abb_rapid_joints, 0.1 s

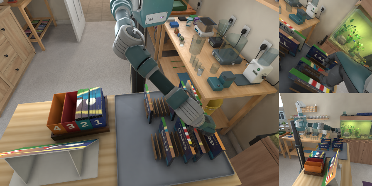R joints 85 18 -115 43 -36 50 109, 685 -50 160, -1 -1 -100, 26 96 -1, 32, tips 15 23 124, 24 71 126, 6 70 126, -10 40 66, -21 39 60. Torso joints 848. Base. Camera 856 -415 757, -60 27 -76, 40 92 1
MoveAbsJ [85.0,17.8,-115.3,43.2,-35.9,50.3,108.9], vmax, fine, tool0;
g_MoveTo 32.1;
Set_thumb [15.2,23.2,124.3];
Set_index [23.7,70.6,125.8];
Set_middle [6.1,69.9,125.8];
Set_ring [-9.7,40.4,66.0];
Set_little [-21.1,39.2,59.6];
Set_torso [848.0];
Set_base [0.0,0.0,0.0];

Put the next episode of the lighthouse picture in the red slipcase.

MoveAbsJ [84.4,17.5,-115.2,42.6,-35.8,50.2,108.4], vmax, fine, tool0;
g_MoveTo 30.8;
Set_thumb [15.3,24.7,124.3];
Set_index [23.7,68.6,125.3];
Set_middle [6.1,67.9,125.3];
Set_ring [-9.8,39.9,65.6];
Set_little [-21.6,39.4,59.6];
Set_base [0.0,-0.1,0.0];
